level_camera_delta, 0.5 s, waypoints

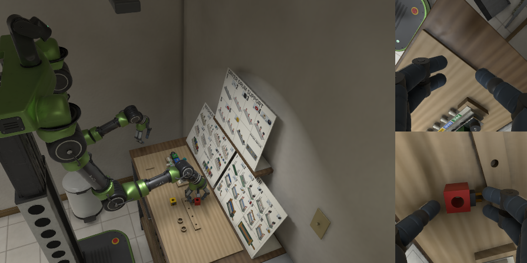R 41 1301 1001, -2 100 0, -99 -2 -12, 48, tips 0 -33 146, 12 32 147, -12 33 147. L -273 1227 1369, 0 100 -1, 55 1 83, 33, tips 0 25 145, 12 -24 147, -12 -24 147. Base. Camera 1353, 2 65 76, 100 -4 0

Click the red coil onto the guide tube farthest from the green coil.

R501513500500500500488t500507500i500498500m500492500 L500500500500500500501t500500500i500500500m500500500 B500500500
